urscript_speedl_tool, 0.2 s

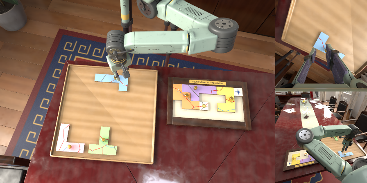R -72 949 451, 1 100 0, -91 1 -42, 30. Base. Camera 1050, 0 93 36, 100 0 0

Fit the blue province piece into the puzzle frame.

speedl(in_tool([-0.094, 0.085, 0.085, -0.01, 0.01, -0.03]), a=5)
rq_move(192)
set_base([0.000, 0.000, 0.00])
